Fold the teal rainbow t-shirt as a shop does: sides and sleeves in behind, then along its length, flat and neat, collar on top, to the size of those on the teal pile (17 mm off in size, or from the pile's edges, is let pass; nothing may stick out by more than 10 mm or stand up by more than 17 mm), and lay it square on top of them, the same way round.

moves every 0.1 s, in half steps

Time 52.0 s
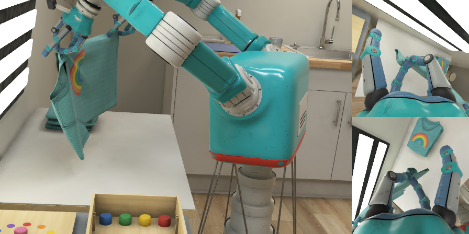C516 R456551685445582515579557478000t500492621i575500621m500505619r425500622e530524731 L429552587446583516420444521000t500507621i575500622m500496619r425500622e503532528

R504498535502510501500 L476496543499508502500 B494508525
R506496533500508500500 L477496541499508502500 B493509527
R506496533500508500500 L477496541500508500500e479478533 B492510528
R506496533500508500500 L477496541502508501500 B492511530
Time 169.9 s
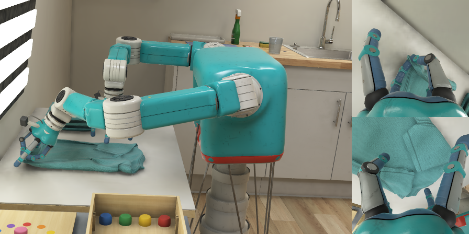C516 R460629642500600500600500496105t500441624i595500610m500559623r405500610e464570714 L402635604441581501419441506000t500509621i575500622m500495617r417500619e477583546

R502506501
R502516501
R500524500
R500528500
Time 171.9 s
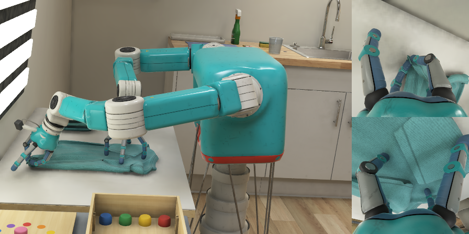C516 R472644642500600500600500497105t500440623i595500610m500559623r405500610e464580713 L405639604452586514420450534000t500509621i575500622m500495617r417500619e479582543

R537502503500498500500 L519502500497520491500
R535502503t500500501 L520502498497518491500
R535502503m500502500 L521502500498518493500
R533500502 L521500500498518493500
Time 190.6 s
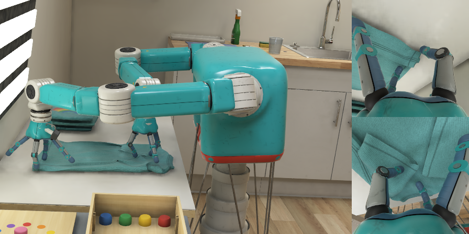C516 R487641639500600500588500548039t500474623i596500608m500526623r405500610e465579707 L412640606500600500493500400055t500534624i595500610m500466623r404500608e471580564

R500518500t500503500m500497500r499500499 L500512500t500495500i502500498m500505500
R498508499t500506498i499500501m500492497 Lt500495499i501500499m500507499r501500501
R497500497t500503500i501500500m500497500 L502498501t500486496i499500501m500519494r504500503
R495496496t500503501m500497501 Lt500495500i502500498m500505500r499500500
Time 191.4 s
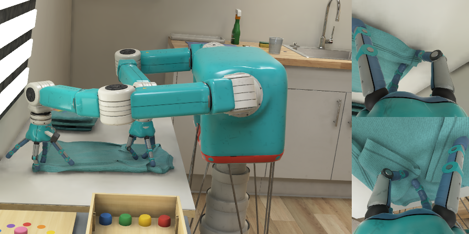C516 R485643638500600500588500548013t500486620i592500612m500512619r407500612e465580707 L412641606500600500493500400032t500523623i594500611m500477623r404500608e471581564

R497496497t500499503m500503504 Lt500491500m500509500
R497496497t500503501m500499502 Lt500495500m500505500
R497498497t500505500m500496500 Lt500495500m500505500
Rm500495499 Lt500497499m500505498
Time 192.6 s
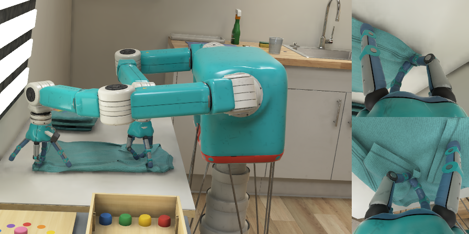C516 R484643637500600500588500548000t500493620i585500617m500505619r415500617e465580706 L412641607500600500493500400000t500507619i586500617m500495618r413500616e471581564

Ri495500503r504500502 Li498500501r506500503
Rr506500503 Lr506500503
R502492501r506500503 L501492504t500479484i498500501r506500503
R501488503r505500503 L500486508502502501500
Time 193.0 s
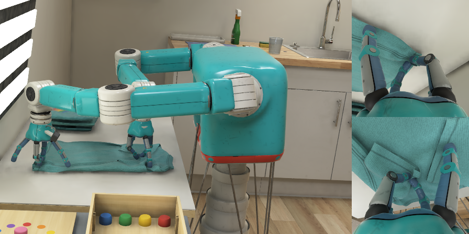C516 R484642637500600500588500548000t500493620i581500620m500505619r420500620e465580706 L412640607500600500493500400000t500507620i582500619m500495618r421500620e471580565

R501484503i498500501r505500502 L498482512i497500502r504500502
R503482503 L500482515502504501500t500479483i497500501m500528474r503500502
R503484505 L498484518504504499500i498500501
R502488507i498500501 L498488520506504500500
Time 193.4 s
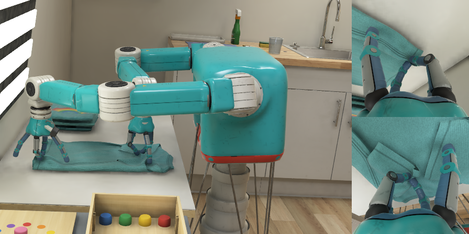C516 R484640638500600500588500548000t500493620i579500621m500505619r425500622e465578707 L411637611500600503491503400000t500507620i579500621m500495618r424500622e470579567

R503492511 L497492522506504502500i498500501
R504496514 L498496527506504502500
R503498516 L499500529506504500500i499500500
R502498520 L499502529506502500500i499500500
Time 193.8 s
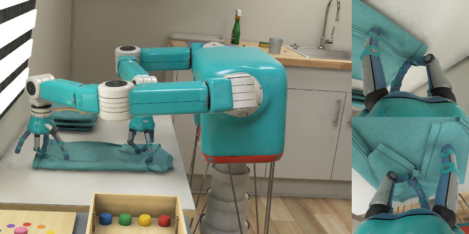C516 R484639641500600500588500548000t500493620i578500621m500505619r425500622e464578710 L410637616500600508488508401000t500507620i577500621m500495618r424500622e470580570

R502500520 L498502527506502502500i499500500
R501502517 L499504525506502502500i498500501
R500502513 L499506523506502502500
R501502511 L500508519504500501500
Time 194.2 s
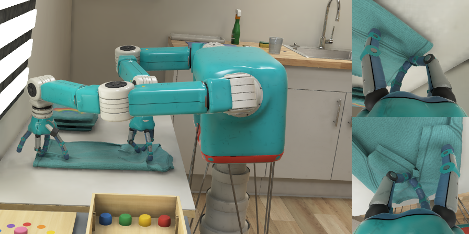C516 R484640644500600500588500548000t500493620i578500621m500505619r425500622e464578713 L410639622499599512486512402000t500507620i575500622m500495618r424500622e470581574

R503504509 L501508517504500501500
R501504509 L500508515504500501500
R501502504 L501504509
hold
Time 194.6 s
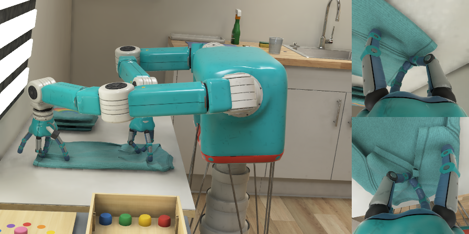C516 R484641646500600500588500548000t500493620i578500621m500505619r425500622e464579715 L410641624499599514486513402000t500507620i575500622m500495618r424500622e470582576

R502498501
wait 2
Rt500517487i503500498m500476480r496500498 Lt500484488i504500498m500523482r496500498
Rt500503496i510500494m500493495r487500493 Lt500498497i512500494m500506496r489500494
Rt500490502i514500491m500511503r483500490 Lt500510503i516500491m500489504r485500491
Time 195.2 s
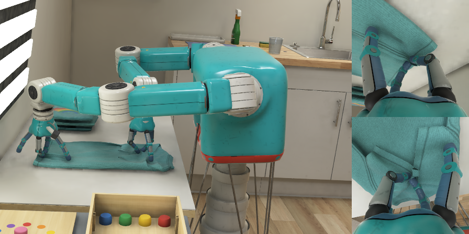C516 R484641646500600500588500548000t500492620i584500618m500505619r417500618e464579715 L410641624499599514486513402000t500508620i583500619m500495619r418500619e470582575

Rt500487503i512500492m500515504r485500490 Lt500513504i513500492m500485505r488500492
Rt500487504i510500493m500517505r489500492 Lt500513504m500483505r490500493
Rt500494502i506500495m500509503 Lt500506501i504500496m500491502r492500494
Rt500499500m500503501 Lt500501500i505500495m500497501
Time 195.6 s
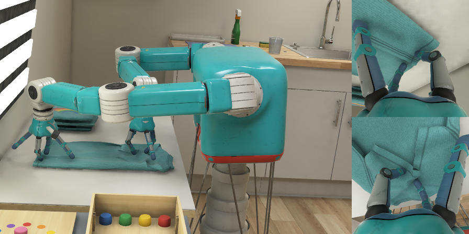C516 R484641646500600500588500548028t500479624i595500610m500520623r403500608e464579715 L410641624499599514486513402028t500521623i592500612m500480623r405500609e470582575

R502496501t500500499i502500498
R502482501 L501498509m500501500
R502462501500504500500t500499500m500501500 L500498521
R501456503500508500500 L500498527i501500500
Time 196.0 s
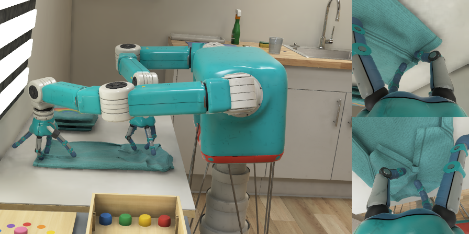C516 R484637646500600500588500547028t500479623i594500610m500520623r403500608e464577715 L410641626499599514486514402027t500520623i596500608m500480624r405500610e470582578

R502460507500510500500 L500498527
R500470508499514502500 L499488516
R496478511497520501500t500499500 L503476505499502502500m500499500
R492482518497522501500 L505466497497502503500
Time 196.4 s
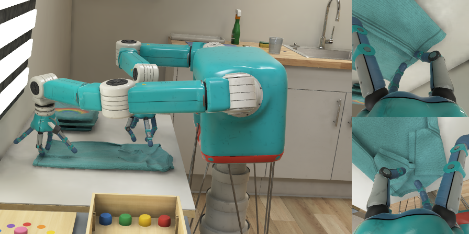C516 R483631648500600498594501535029t500479623i594500610m500521624r403500608e464573718 L410638630498599513486513402027t500520623i596500608m500480623r405500610e470581581

R488484526497524501500 L508462496496502505500t500501500
R484484533496526501500 L509462497496502505500
R478484537496528501500m500501499 L512466495497502503500m500499500
R469486545495530503500 L516472497497504503500
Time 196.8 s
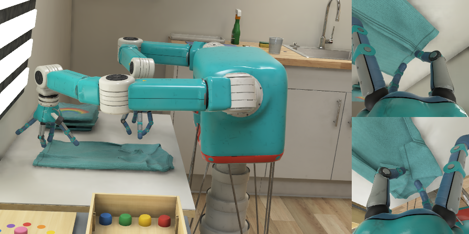C516 R479628656498600496599503515030t500478623i594500610m500521623r403500608e464572727 L411631629495599511484510402028t500521623i596500609m500479623r405500610e469577577

R466486548495530503500m500501500 L520478496497504503500t500501500
R461486551496532501500 L528480492497504501500
R458488554496532501500t500499500 L538482491498506499500m500499500
R454492553495532503500 L549486490500506500500
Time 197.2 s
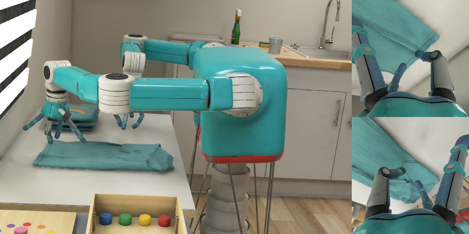C516 R469626667496600493600504491031t500478623i594500610m500522623r403500608e468571741 L418627627494599509480508402030t500522623i596500609m500478624r405500610e470575570

R451492550495534503500t500499500m500501500 L557486491498504499500t500501500
R450494541495536503500 L562486490498504499500
R449494534495534503500 L566488491498506499500m500499500
R450496524496532499500 L567490494498506499500
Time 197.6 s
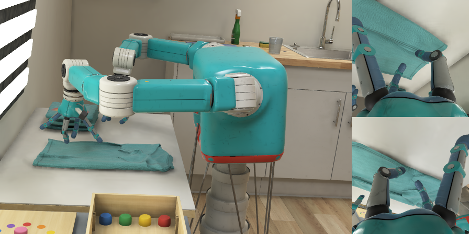C516 R458625676492599491594504465033t500477623i594500610m500523623r403500608e472570752 L432625625494600508476506403032t500523623i596500609m500477624r405500610e472574559

R451498516499532497500t500499500 L566492496498506499500t500501500
R451498510501532498500 L559494500498506499500
R448500505501530498500e495496490 L551496503496506499500m500499500
R448500500499530497500 L548500509497504497500
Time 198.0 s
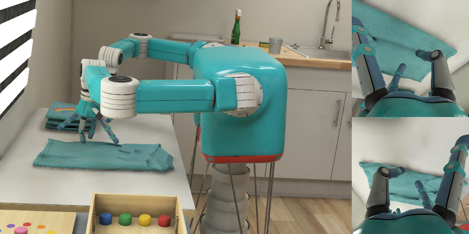C516 R446625678493599492583502444034t500476623i594500610m500523623r403500608e472570751 L444625625494600506472504404033t500523623i596500609m500477624r405500610e473573554

R446502498499530497500m500501500 L546502514497504497500
R448504492499528497500 L547502519497504497500
R447504490501528498500 L547502525499504497500
R448504486500528500500 L545506529499504497500
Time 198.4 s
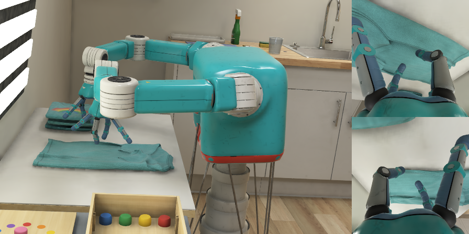C516 R434627676494600493568499427035t500476623i594500610m500524623r403500608e469571746 L454626630497600504469503405034t500524623i596500609m500476624r405500610e472574556

R447506483498526499500t500499500 L543508530497504497500t500501500m500499500
R449506482499524497500 L542506534
R452506481501524498500 L539508535498502499500
R455506477500522500500 L535508534499504497500
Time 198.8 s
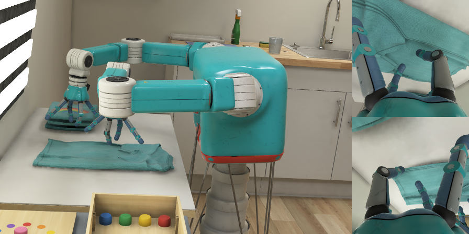C516 R423629672495600494554498416036t500475623i594500610m500524623r403500608e466573736 L463629637498600502467501406035t500524623i596500609m500475624r405500610e471575562

R457506478498520499500m500501500 L533508535499504497500t500501500
R458506479498518499500 L529510534498502499500
R461506477500518500500 L526510531498502499500
R465506479500516500500 L523508528499502497500
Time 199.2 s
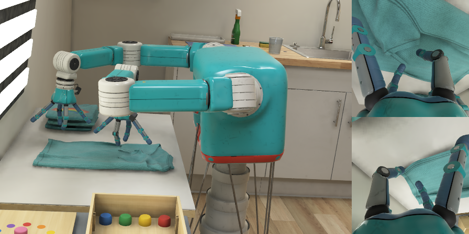C516 R413631667495600494541497409036t500475623i595500610m500525623r403500608e464575725 L469631644499600501465500406036t500525623i596500609m500475624r405500610e470577570

R469506480500514500500 L521506526
R481502488 L514504517
R495498496500502500500 L505500506
hold
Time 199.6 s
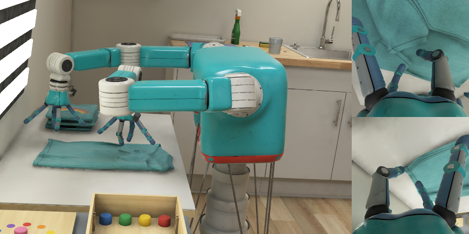C516 R410632665496600495536497407036t500475623i595500610m500525623r403500608e464575718 L471632647500600500465500406036t500525623i596500609m500475624r405500610e470578574

hold
R501500498500502500500 L503498505500504500500
R499502497503502499500 L505500510500508500500t500499500
R497506497 L504502514500508500500
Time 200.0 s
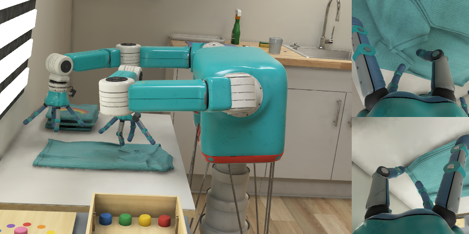C516 R409633665496600496536497407036t500475623i595500610m500525623r403500608e464576717 L471633648500600500461501408036t500525623i596500609m500475624r405500610e469578575

R497510497503502497500 L504506514500510500500m500501500
R497514497505504497500 L506510514499512502500
R497514497505502497500 L506514514499512502500t500499500
R499516497505502497500 L503516509500512500500
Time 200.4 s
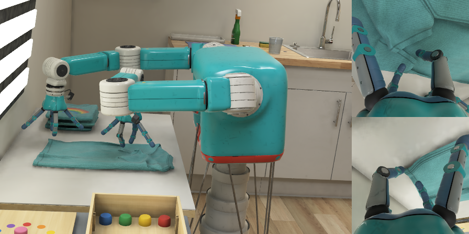C516 R408637664499600499534499406036t500475623i595500610m500525623r403500608e464577712 L472636652500600500454500411034t500524623i596500609m500476624r405500610e469579579

R501518498503502497500 L504520508500512500500
R500518500 L505522506500508500500
R502518501 L503522505500504500500
R502518501 L501520503
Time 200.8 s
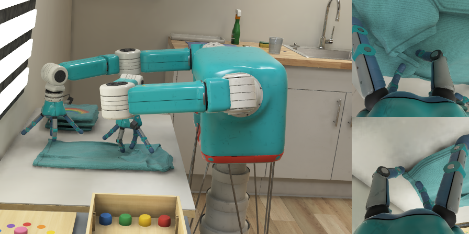C516 R408641664500600500533500406036t500475623i595500610m500525623r403500608e465580709 L472640653500600500449500414034t500523623i596500609m500476624r405500610e470582580

R502514501 L504520501
R500506500 L504510499
L503502499
Lm500499500
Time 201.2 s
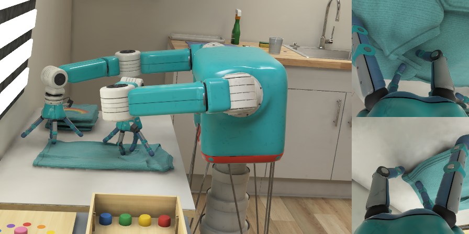C516 R408644664500600500533500406036t500475623i595500610m500525623r403500608e465581708 L473643653500600501449500414032t500523623i596500609m500477622r405500610e470584580

hold
Rm500498500
R502498501t500504499i501500499m500493498r501500501 L501498498m500498501
Rt500503500i502500498m500496500 Lt500497500m500502501
Rt500505499i501500499m500493498 L504498501t500492497i499500501m500509497r500500499
Rt500511496i499500501m500485493r503500502 L505498504t500483492i497500503m500522489r502500502
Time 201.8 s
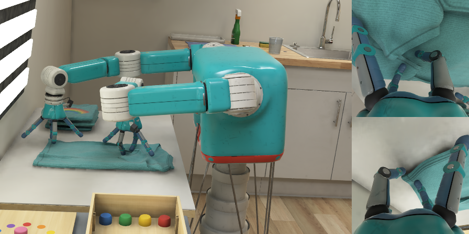C516 R408644664500600500533500406029t500478623i594500610m500521623r404500609e465581709 L473643653500600500449500414030t500522623i596500609m500478623r405500610e470584580

Rt500501500i502500498m500499500r500500499 L505498506t500475485i495500505m500533478r504500503
Rt500506498i501500499m500491497r501500501 L503496505t500478486i493500505m500529478r505500504
Rt500514492i499500501m500481488r504500503 L503496505i493500505m500521485r505500504
Rt500519489i496500503m500474482 L505496506t500485490i495500503r505500504
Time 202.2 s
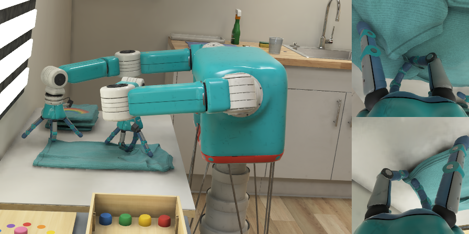C516 R408644664500600500533500406005t500489619i593500612m500507617r406500610e465581709 L473643654500600500449500414000t500507617i587500616m500495615r410500614e470584581

Rt500494504i503500497m500508506r498500498 L505496506t500484489i498500501m500522483r505500503
Rt500496504m500505505r496500497 L505496506t500481487m500523481r503500502
Rt500507496i500500499m500490494r500500501 L505498506t500480486m500524481r502500501
Rt500523484i495500504m500471475r505500504 L505498506t500479485i503500498m500525480r504500502
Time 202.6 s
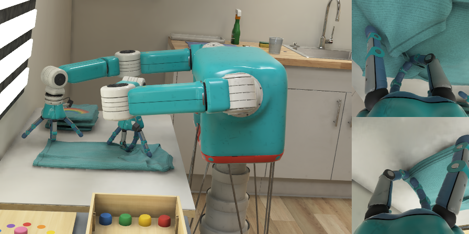C516 R408644664500600500533500406001t500490620i594500610m500505618r405500610e465581709 L474643655500600500449500414000t500507619i581500620m500496616r415500617e470584583

Rt500523484m500471474 L505498504t500478484m500526479
Rt500503501i503500498m500501501r497500498 L503498503t500477483m500527477r504500502
Rt500512494i501500499m500487491r499500499 Lr504500502
Rt500520486i496500503m500476479r504500503 Lt500478483m500526477r504500502
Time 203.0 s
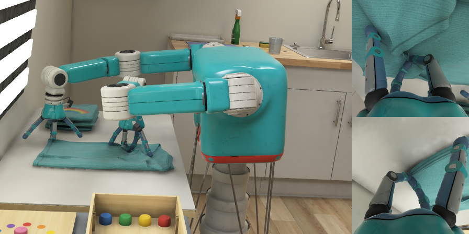C516 R408644664500600500533500406000t500495619i592500612m500502617r408500612e465581709 L474643656500600500449500414000t500507621i582500620m500496618r420500620e470584583

Rt500521485m500475478 L502496501t500477482m500527476r504500502
Rt500522483i494500504m500475477r505500504 Lt500476481m500529474
Rt500500503i508500494m500505506r492500494 Lt500476480m500529473r502500501
Rt500500503
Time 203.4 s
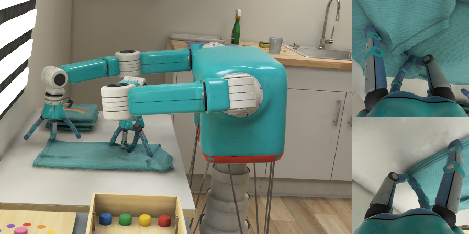C516 R408644664500600500533500406000t500495622i588500615m500503619r411500614e465581709 L475643656500600500449500414000t500507621i582500620m500496619r424500622e470584584

Rt500502502m500503505
Rt500506500m500498502 Lr501500500
Rt500507499m500495502
Rm500493501
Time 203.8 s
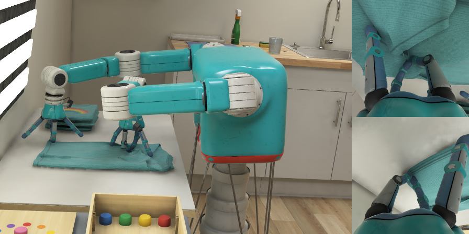C516 R408644664500600500533500406000t500496625i595500610m500507625r405500610e465581709 L475643656500600500449500414000t500507621i582500619m500496619r425500622e470584584

Rt500509495m500485495
Rt500521486i499500501m500470479r501500501
Rt500530475i496500503m500458461r503500503
Rt500533471i494500505m500456453r506500505
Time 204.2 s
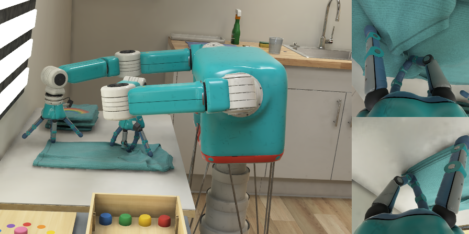C516 R408644664500600500533500406000t500498624i593500611m500505627r406500611e465581709 L475643656500600500449500414000t500507621i582500619m500496619r425500622e470584584

Rt500531472i494500504r507500505
Rt500529474i495500504m500455453r506500504
Ri494500504r505500503
Ri494500504r506500504
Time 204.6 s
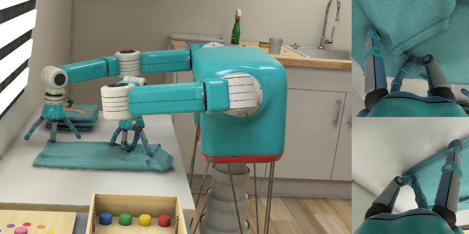C516 R408644664500600500533500406000t500501623i586500617m500506627r415500617e465581709 L475643656500600500449500414000t500507621i582500619m500496619r425500622e470584584

Ri496500502r506500503
Ri497500502r506500503
Ri497500502r504500502
Ri496500502r505500502
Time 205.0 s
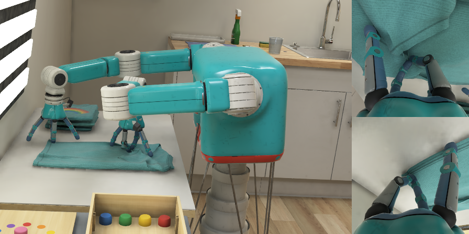C516 R408644664500600500533500406000t500501623i582500619m500506627r421500620e465581709 L475643656500600500449500414000t500507621i582500619m500496619r425500622e470584584

Ri499500501
Ri499500500
hold
Ri501500499
Ri499500501
Ri497500501
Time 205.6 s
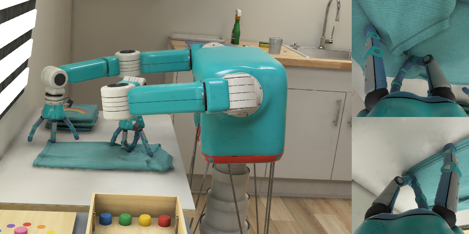C516 R408644664500600500533500406000t500501623i580500620m500506627r425500621e465581709 L475643656500600500449500414000t500507621i583500619m500496619r425500622e470584584

Ri498500501
hold
Ri499500500
hold
hold
Ri498500501
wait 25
R503488497t500528475m500455454
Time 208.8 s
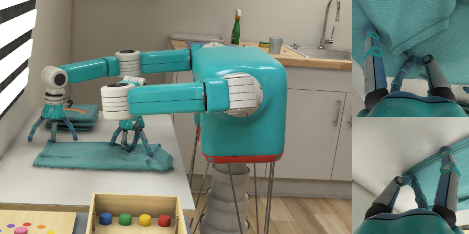C516 R408644664500600500533500406000t500501623i575500622m500506627r425500621e465581709 L475643656500600500449500414000t500507621i583500619m500496619r425500622e470584584

R506482495t500524479i504500498m500459461r497500499
R503484497t500507492i512500494m500479482r488500494
R503492499t500483501i516500491m500507495r482500489
Rt500474501i515500490m500523498r486500491
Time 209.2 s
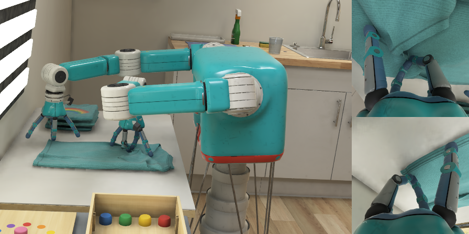C516 R408641663500600500533500406000t500497622i585500617m500506624r414500616e465580709 L475643656500600500449500414000t500507621i583500619m500496619r425500622e470584584

Rt500478501m500521499r490500492
Rt500486500i507500494
Rt500495500r497500497
hold
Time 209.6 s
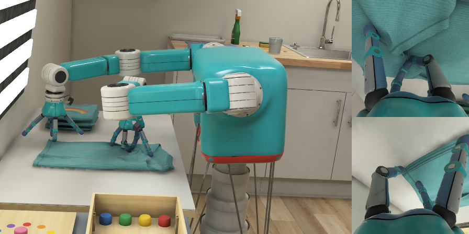C516 R409641663500600500533500406038t500474623i595500609m500526623r405500609e465580709 L475643656500600500449500414000t500507621i583500619m500496619r425500622e470584584

R502498501i501500499
R503504497
R506508494
R506512494
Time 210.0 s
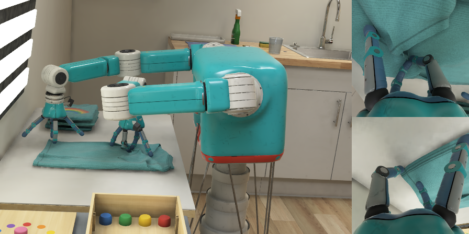C516 R409643663500600500533500406040t500473623i595500609m500527623r404500608e465581709 L475643656500600500449500414000t500507621i583500619m500496619r425500622e470584584

R503512497
R502506501
R502500501
hold
